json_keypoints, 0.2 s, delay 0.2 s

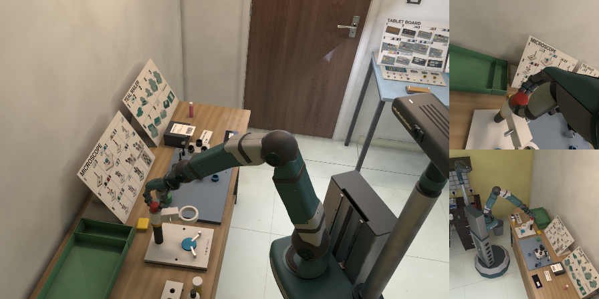R 468 -367 236, 14 11 -98, 53 -85 -2, 29, tips 15 24 124, 23 68 125, 7 68 124. Base. Camera 571 571 1321, -27 -70 -66, -94 33 4
{"arm": {"points": [450.6, -379.6, 354.6, 454.7, -345.9, 236.9, 480.6, -387.4, 236.1], "thumb": [14.6, 24.2, 124.1], "index": [23.4, 68.3, 125.0], "middle": [6.6, 68.1, 124.3]}, "base": [0.0, 0.0, 0.000]}

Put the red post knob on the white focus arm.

{"arm": {"points": [450.1, -379.7, 358.1, 451.6, -341.6, 240.5, 483.0, -392.0, 239.6], "thumb": [14.7, 18.1, 124.4], "index": [23.8, 74.2, 125.4], "middle": [6.7, 74.1, 124.7]}, "base": [-0.1, 0.0, 0.000]}
